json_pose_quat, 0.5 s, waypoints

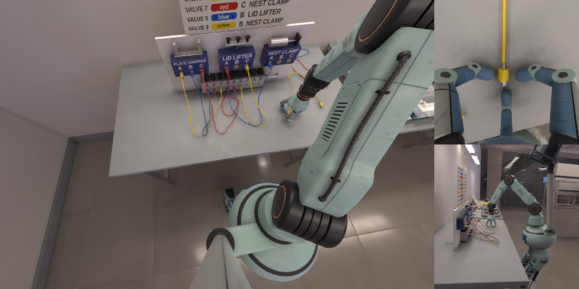R 394 -241 2, -2 0 -100, -87 -49 1, 35, tips 0 -28 133, 20 11 132, -22 12 132. Base. Head -9 68. Camera 28 201 661, 37 -6 -93, -16 -99 0
{"arm": {"position": [0.394, -0.241, 0.002], "rotation": [0.003, 0.864, -0.503, -0.007], "gripper": 0.035, "thumb": [0.000, -0.028, 0.133], "index": [0.020, 0.011, 0.132], "middle": [-0.022, 0.012, 0.132]}, "base": [0.000, 0.000, 0.000], "head": [-0.160, 1.189]}

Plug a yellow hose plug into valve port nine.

{"arm": {"position": [0.394, -0.241, 0.048], "gripper": 0.045, "thumb": [0.000, -0.031, 0.133], "index": [0.026, 0.015, 0.132], "middle": [-0.027, 0.015, 0.132]}}
